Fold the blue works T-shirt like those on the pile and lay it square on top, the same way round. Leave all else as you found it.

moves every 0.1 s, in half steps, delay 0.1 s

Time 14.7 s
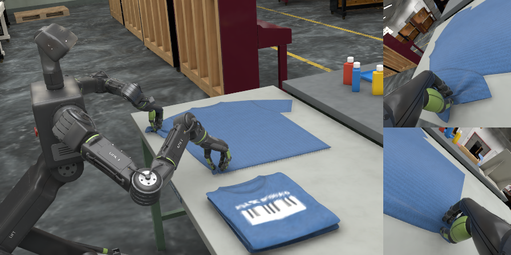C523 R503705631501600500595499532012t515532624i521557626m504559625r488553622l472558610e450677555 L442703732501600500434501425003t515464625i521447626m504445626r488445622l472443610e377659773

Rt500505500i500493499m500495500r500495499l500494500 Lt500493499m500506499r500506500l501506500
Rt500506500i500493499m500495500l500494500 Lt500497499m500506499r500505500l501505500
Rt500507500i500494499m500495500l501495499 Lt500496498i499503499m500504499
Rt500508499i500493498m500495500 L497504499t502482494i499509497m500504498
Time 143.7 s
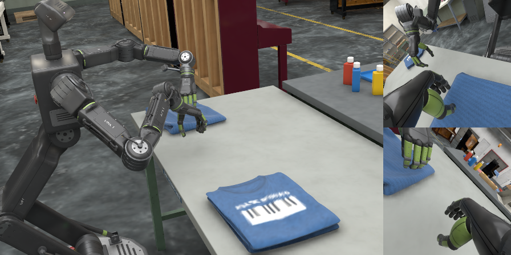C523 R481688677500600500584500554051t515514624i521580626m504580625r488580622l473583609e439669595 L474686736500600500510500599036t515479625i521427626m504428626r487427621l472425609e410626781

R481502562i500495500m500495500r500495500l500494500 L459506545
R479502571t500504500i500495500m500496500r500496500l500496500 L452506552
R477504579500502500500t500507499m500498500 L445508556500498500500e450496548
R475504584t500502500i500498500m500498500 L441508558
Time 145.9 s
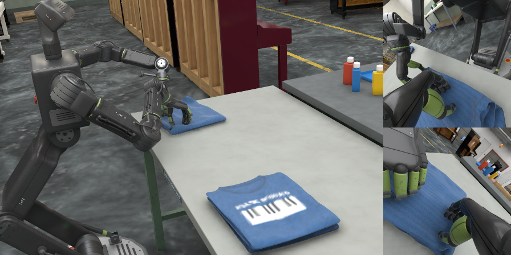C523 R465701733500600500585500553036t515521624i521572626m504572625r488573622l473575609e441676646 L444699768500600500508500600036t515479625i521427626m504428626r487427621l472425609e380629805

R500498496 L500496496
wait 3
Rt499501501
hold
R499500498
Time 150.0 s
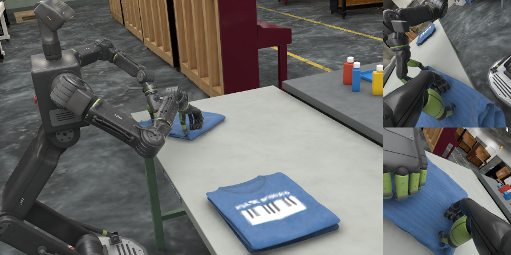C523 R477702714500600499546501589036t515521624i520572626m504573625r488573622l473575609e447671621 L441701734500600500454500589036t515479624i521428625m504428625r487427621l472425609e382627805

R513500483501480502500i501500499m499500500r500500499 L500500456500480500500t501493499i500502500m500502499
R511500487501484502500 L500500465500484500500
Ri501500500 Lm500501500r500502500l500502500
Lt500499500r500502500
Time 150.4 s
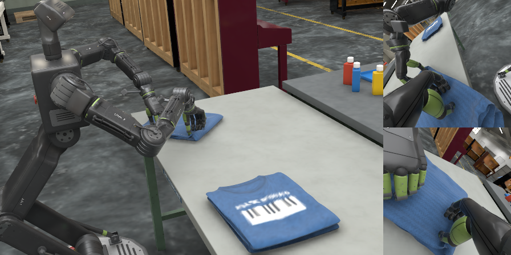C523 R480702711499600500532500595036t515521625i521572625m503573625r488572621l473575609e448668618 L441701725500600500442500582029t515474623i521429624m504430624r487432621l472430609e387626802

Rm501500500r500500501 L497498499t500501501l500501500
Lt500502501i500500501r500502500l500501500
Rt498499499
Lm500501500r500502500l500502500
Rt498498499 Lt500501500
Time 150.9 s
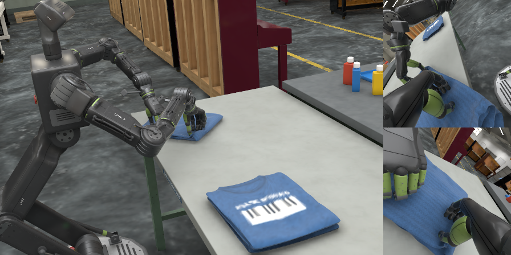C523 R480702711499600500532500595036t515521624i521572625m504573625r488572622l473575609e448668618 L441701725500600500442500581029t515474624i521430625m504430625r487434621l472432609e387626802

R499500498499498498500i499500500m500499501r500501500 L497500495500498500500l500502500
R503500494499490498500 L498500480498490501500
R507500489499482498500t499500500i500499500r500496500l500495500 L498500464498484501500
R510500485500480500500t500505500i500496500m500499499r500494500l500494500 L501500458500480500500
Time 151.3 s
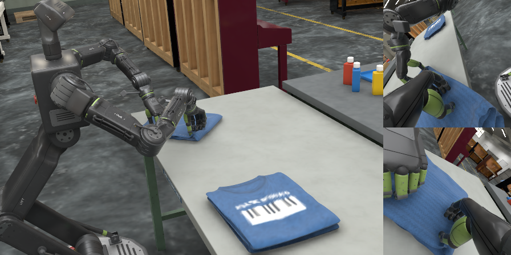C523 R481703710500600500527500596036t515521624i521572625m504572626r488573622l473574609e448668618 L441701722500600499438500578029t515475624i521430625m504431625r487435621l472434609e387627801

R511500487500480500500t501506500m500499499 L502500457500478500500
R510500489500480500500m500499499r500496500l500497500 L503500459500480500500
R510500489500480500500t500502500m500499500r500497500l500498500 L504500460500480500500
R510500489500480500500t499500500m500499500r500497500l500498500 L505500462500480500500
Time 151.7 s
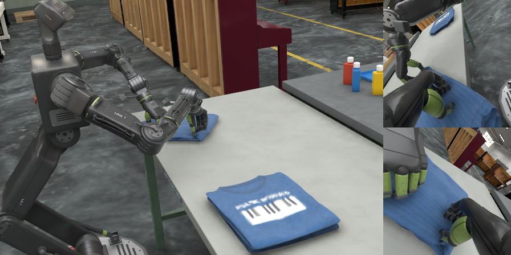C523 R483703708500600500512500599029t516526624i521569625m504570625r488567622l473568609e450666617 L442701713500600499426500568029t515475624i521430625m504431625r487435621l472434609e392633798

R508500490500480500500l500498500 L505500462502480499500
R508500493500480500500t499499500m500499500 L506500464502482499500
R509500495500480500500 L507500465500482500500
R509500495500482500500r500499500 L509500469500482500500
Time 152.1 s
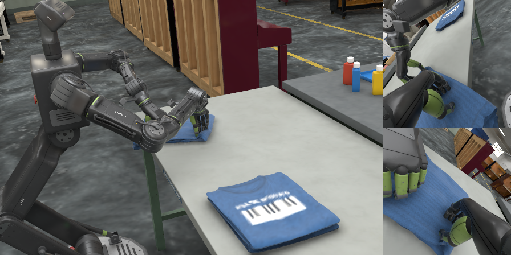C523 R485703706500600500496500600029t516525624i521569625m504570625r488565622l472566609e451664618 L444701705500600499417500556029t515475624i521430625m504431625r487435621l472434609e399639792

R507500496499482498500 L509500469500482500500
R507500496499482498500t499499501 L509500472500482500500
R505500497500484500500 L510500473500484500500
R505500497500484500500l500499500 L510500473500484500500
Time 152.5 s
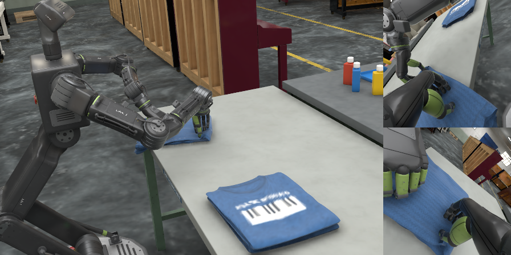C523 R487703705501600500483500598030t516524624i521568625m504569625r488564622l472566609e452663621 L446701699500600499410500544029t515475624i521430625m504431625r487435621l472434609e404643785

R506500499500484500500t499500500i500499500r500499500 L509500476500484500500
R504500500500484500500t499501500m500499501 L508500479502486499500
R504500500500486500500i500499500r500498500l500499500 L508500479502486499500
R503500501500486500500i500499500m500499500 L509500481500486500500
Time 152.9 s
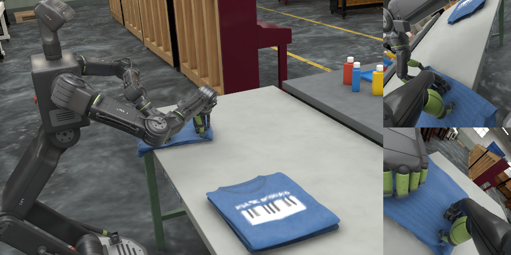C523 R488703705500600500471500596029t516524625i521568625m504569625r488563622l472565609e453661624 L449701694500600499406500533029t515475624i521430625m504431625r487435621l472434609e409646778

R503500501500488500500t499501500i500498500m500499500l500499500 L509500483500488500500
R503500501500488500500l500499500 L507500484500488500500
R501500502499490498500m500499500r500499500 L508500486500490500500
R499500503499494498500t499501500m500499500l500499500 L504500491500494500500
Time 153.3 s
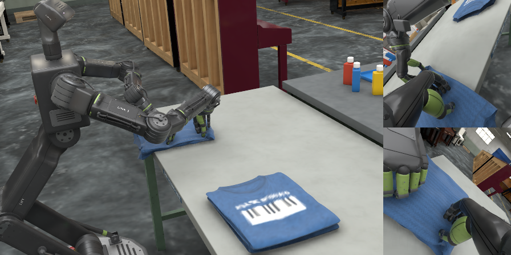C523 R489703705500600500462500593027t516525625i521567626m504568625r488562622l472564609e454660627 L451701690500600499403500523029t515475624i521431625m504431625r487435621l472434609e412648773

Ri500499500m500499500r500499500
Rt499502500l500499500
Ri500499500m500499500r500499500 L498500501
Ri500498500l500499500
Rm500499500r500498500
Rt499502500m500499500l500499500
Rm500498500l500499500
R498484501i500498500 L498482501
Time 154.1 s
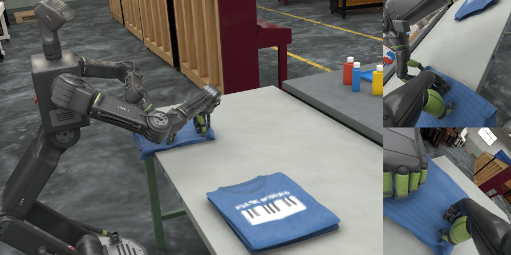C523 R490703705501600500461500592025t516526625i521565626m504566625r488560622l472562609e454660628 L451701690500600499402500522029t515475624i521431625m504431625r487435621l472434609e412649771

R497460499t499502500r500499499l500499500 L498458501
R492446491t499503500i500498500m500499500r500498500l500498500 L497448506
R482444478t500495500i500507500m500507500r500512500l500510501 L493450516t500504501i500498500m500497501r500492500l500491500
R478444471t500493500i500509500m500508500l500511501 L492452521e498464520
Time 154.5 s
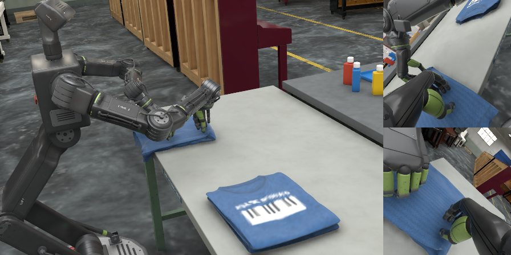C523 R489696704501600500461500592020t515528625i521563626m504564625r488559622l472561609e455657626 L451694690500600499402500522030t515475624i521430625m504431625r487435621l472434609e413645772

R478446471r500511500l500510500 L490452522t500503500e496464521
R485462479r500505500l501506499 L492466514
L497486506m500499500
hold
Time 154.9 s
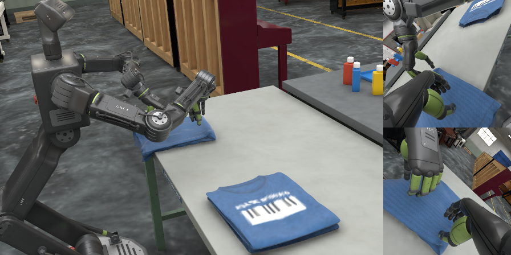C523 R486686698501600500461501592035t515522625i521572626m504572625r488571622l472572609e456655619 L450685694500600499402500522035t515479624i521428625m504428626r487428621l472425609e412639776

Rl500501500
hold
hold
L496498500
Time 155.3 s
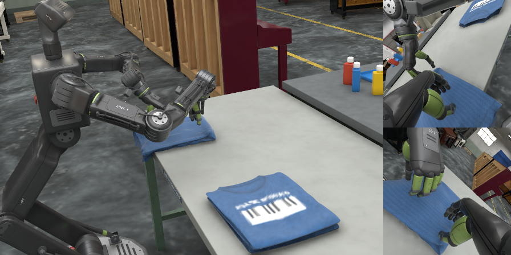C523 R486686698501600500461500592036t515521625i521572626m504572625r488573622l473575609e456655619 L450685694500600499402500522036t515479624i521428625m504427626r487427621l472425609e412639776

R495498503
L497500502
hold
hold
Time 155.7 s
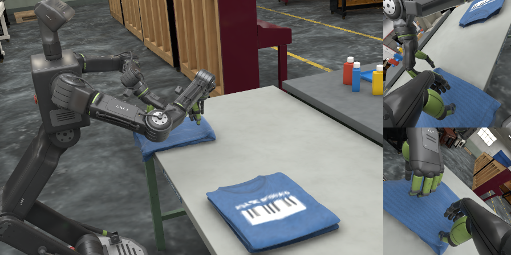C523 R485686699501600500461500592036t515521625i521572626m504572625r488573622l473575609e456655619 L450685694500600499402500522036t515479624i521428625m504427626r487427621l472425609e412639776

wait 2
B496500500
B486500500
B473501500
B461501500
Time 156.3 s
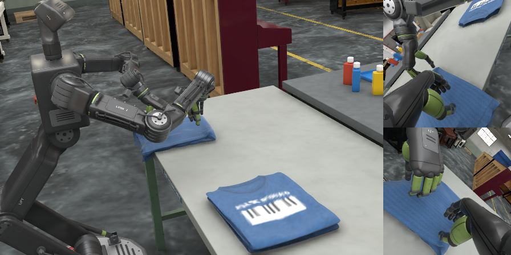C523 R484686698500600500461500592036t515521625i521572626m504572625r488573622l473575609e453655618 L448686694499600499402500522036t515479624i521428625m504427626r487427621l472425609e410639775

B452501500
R495494499 B444501501
B439501501
B438501500
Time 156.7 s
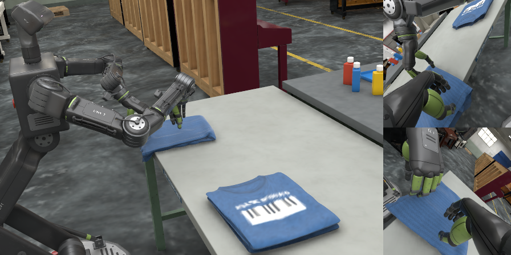C523 R463685692501600500461500592036t515521625i521572626m504572625r488573622l473575609e434655612 L427685687500600499402500522036t515479624i521428625m504427626r487427621l472425609e390639769

B439501500
B442501500
B448501500
B456501500
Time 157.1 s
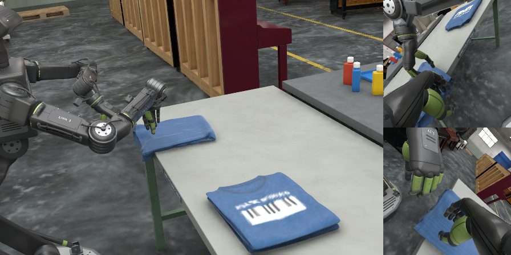C523 R438685683501600500461500592036t515521625i521572626m504572625r488573622l473575609e408655604 L402685679500600500402500522036t515479624i521428625m504427626r487427621l472425609e365639761

B466501500
B478500500
hold
hold
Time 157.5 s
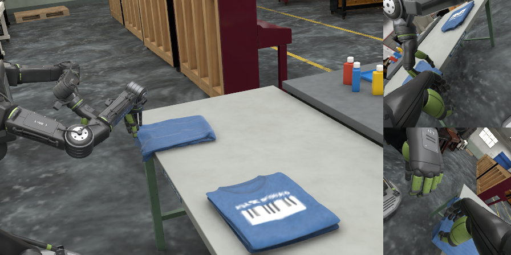C523 R422685678501600500461501592036t515521625i521572626m504572625r488573622l473575609e394655599 L387685674500600500402500522036t515479624i521428625m504427626r487427621l472425609e350639756

hold
hold
hold
hold
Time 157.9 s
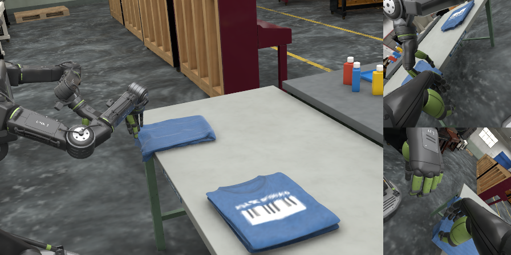C523 R424686679500600500461500592036t515521625i521572626m504572625r488573622l473575609e394655599 L388686674500600499402500522036t515479624i521428625m504427626r487427621l472425609e350639756

hold
hold
hold
hold
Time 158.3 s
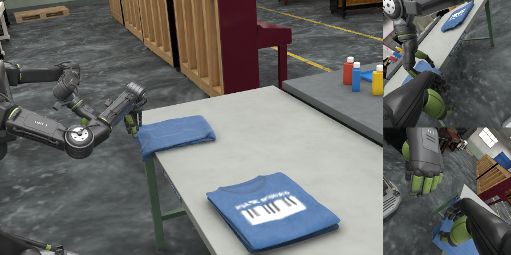C523 R423685678501600500461500592036t515521625i521572626m504572625r488573622l473575609e394655599 L387685674500600499402500522036t515479624i521428625m504427626r487427621l472425609e350639756

R495498499504506502500t500497500i500503500m500503500r500504500l500503500 L495498508501508502500t500505500i500495500m500495500r500495500l500496500
R494496497509510504500t500485500i500515500m500515500r500515500l500515500 L494498513502516503500t500517500i500483500m500484500r500483500l500484500
R494498497512512505500t500473500i500526500m500522501r500520501l500524496 L493498516502520503500t500528500i500472500m500474500r500477501l500477496
R494500497512512505500t501473499i500528499m500528500r500525501l500523493 L493498516500520504500t500528499i500475500m500477501r500475501l500479493
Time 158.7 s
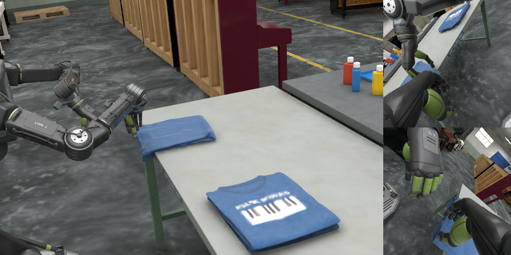C523 R423685678499600503464497593045t515517625i521577626m504577626r488578622l472580610e393656597 L387685675498600500404498528047t515484624i521422626m504422626r487421622l472418610e349638758

R494500497512514505500t500480497i500518498m500521499r500520499 L494498517501520506500m500481499r500482500l500487494
R492500495512514505500i500508498l499507496 L495498519504522507500i500494498r500489499
R492498495513514502500t500496499r500506498l500502499 L495498519504522507500i500497499
R492498495513514502500l500502499 L494500517502522508500
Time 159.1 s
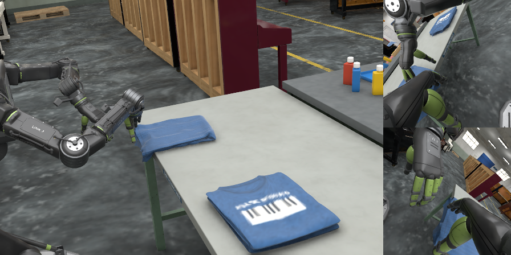C523 R421686678496599513474487596096t515489623i521605624m504605625r488605622l472603603e390660592 L386685679494600503410494543096t515511623i521398625m504395626r487395622l472398603e345636763

R492500495515514503500r500501500 L495500519505524509500
R492502495515516503500 L495500519505524509500
R492502495515516503500 L495500519505524509500
R491502496515516503500 L493502520508526509500
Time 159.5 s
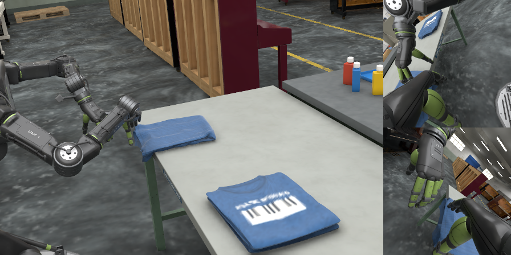C523 R420686677497597524486476596096t515488623i521605624m504606625r488607622l472605602e385665585 L385686683489599508420486558096t515512623i521395624m504393625r487393622l472396603e343634766

R491502496514516501500 L496502521510526508500
R490502494516516500500 L496502521510526508500
R490504494516516500500 L494502522511526510500
R491504496516518500500 L494504522511528510500e505484497
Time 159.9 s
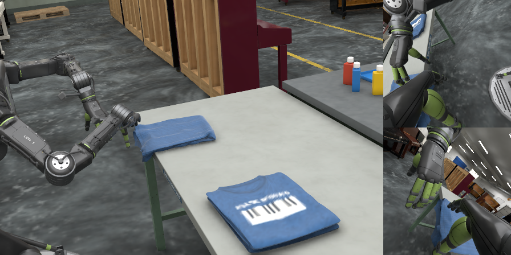C523 R419687677499593536498464593096t515488623i521605624m504606625r488607622l472605602e379669579 L384686688485597517434477572096t515512623i521394624m504393625r487393622l472396603e343632766

R491504496518518499500 L497504523512528509500
R490504494517518497500 L497502523514528508500
R491506496517518497500 L497504523514528508500
R494506497517518497500 L497506523514528508500
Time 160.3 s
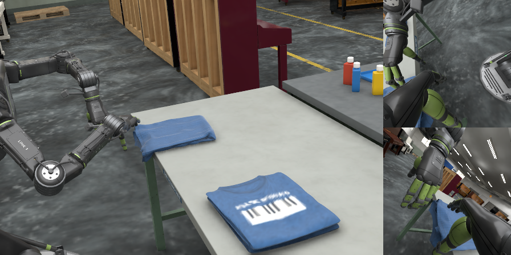C523 R417688676506588547510453587096t515488623i521605624m504606625r488607622l472605602e371674573 L383688694483594530453465581096t515512623i521394624m504393625r487393622l472396603e344629765

R495508499517518497500 L495506524516530507500
R496508500519518496500 L496506525516530504500
R496508500518518494500 L496508525516530504500
R495508499517520493500 L496508525518530503500
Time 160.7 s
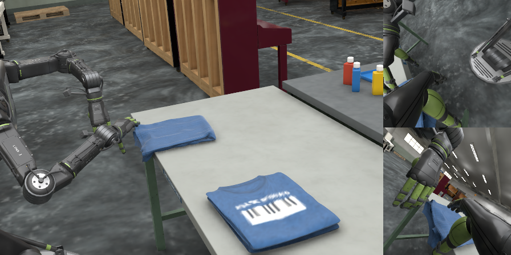C523 R417689676515581557521441578096t515488623i521605624m504606625r488607622l472605602e363678570 L383689699486589544474454585096t515512623i521394624m504393625r487393622l472396603e346628763

R496510500517520493500 L498508524518530503500
R496510500518518494500 L498508524520530502500
R494510501517518493500 L499508526519530500500
R494510501516520491500 L497510527519530500500
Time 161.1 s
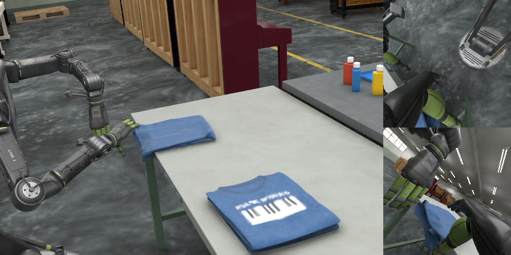C523 R417691676528572564529430566096t515488623i521605624m504606625r488607622l472605602e354684569 L383691705496581558495441581096t515512623i521394624m504393625r487393622l472396603e349626760

R496510500516520491500 L496510528521530499500
R495512499516520491500 L497512527520530498500
R495512499514520489500 L501512525519530496500e505488492
R494512501514518489500 L501512521519530493500
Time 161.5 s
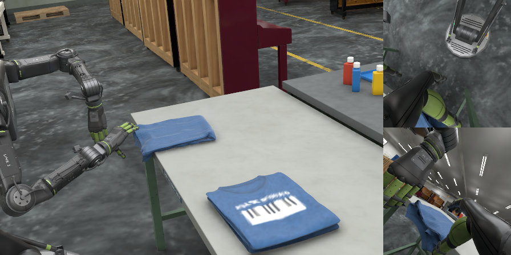C523 R417694676542561567533421552096t515488623i521605624m504606625r488607622l472605602e343690572 L384693712511571569512430570096t515512623i521394624m504393625r487393622l472396603e350625759

R495514503514518489500 L504512514519528493500
R497514502514518489500 L507512508519528493500
R496514500512518488500 L508512505518530492500
R496514500512518488500 L509512507518530492500
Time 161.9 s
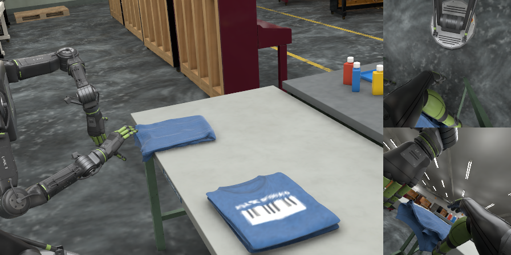C523 R416696676556549566532413538096t515488623i521605624m504606625r488607622l472605602e339692573 L386696715531560574523420555096t515512623i521394624m504393625r487393622l472396603e352624756

R495514503512518488500 L509514507517528490500
R495514503511518487500 L509514507516528488500
R497514502511518487500 L509514507514528489500
R497514502511518487500 L509514507514526489500
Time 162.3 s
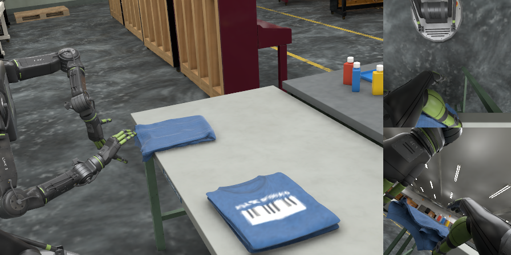C523 R416699676569538561528407525096t515488623i521605624m504606625r488607622l472605602e335695577 L389699716551546573526411538096t515512623i521394624m504393625r487393622l472396603e353624753

R495514503509516488500 L510514508513526487500
R497514502509516488500 L510514508513526487500
R497514502509516488500 L510514508512524486500
R497514502507516489500 L510516508512524486500
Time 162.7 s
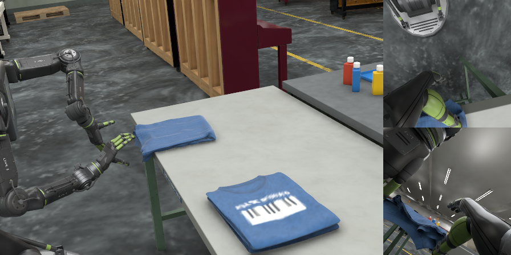C523 R416702676580526554522403514096t515488623i521605624m504606625r488607622l472605602e333698584 L393702718569533565524406523096t515512623i521394624m504393625r487393622l472396603e354625752

R498512504506516487500 L510516508511524487500
R498512504506514487500 L510514508510524485500e493518509
R497514502506514487500 L511512510510524485500e487530517
R498514501505514488500 L511514510508522486500e483534522
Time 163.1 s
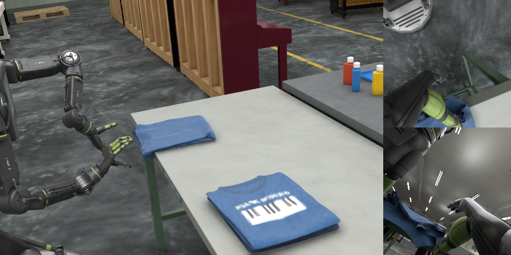C523 R416705676588515546513401507096t515488623i521605624m504606625r488607622l472605602e332700592 L396705719582519553516402511096t515512623i521394624m504393625r487393622l472396603e354628752

R498512501506514490500 L510514508508522486500e479538524
R498510501506514490500 L510512508508522486500e476538526
R497514502503512489500 L509514507505520485500e474536527
R497510502503512489500 L509512507504518486500e475530524
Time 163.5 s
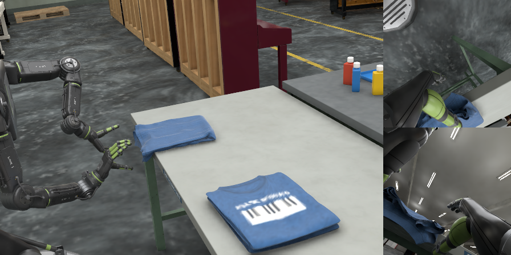C523 R416708676593505536505400501096t515488623i521605624m504606625r488607622l472605602e332701600 L399708721592507540507400502096t515512623i521394624m504393625r487393622l472396603e349636758

R498506501 L505506504503512494500e483520515
hold
hold
hold
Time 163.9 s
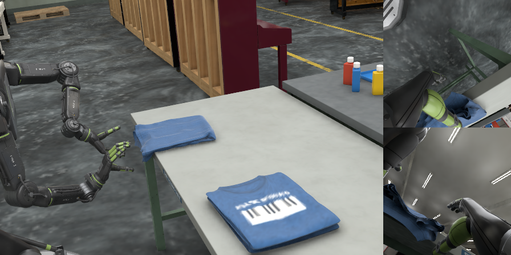C523 R416710676595500532500400500096t515488623i521605624m504606625r488607622l472605602e333702604 L401710721595501532501400500096t515512623i521394624m504393625r487393622l472396603e346641761

hold
hold
R500498500 L500498500
L503498501501500497500
R499498498
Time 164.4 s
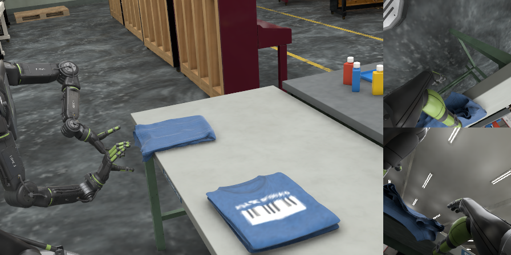C523 R416710676595501532501400500096t515488623i521605624m504606625r488607622l472605602e333702604 L401710721595501532501400500096t515512623i521394624m504393625r487393622l472396603e346640761

R499498498 L497498499500500500500
hold
hold
R506500506501500497500 L507504500503500489500e493524500
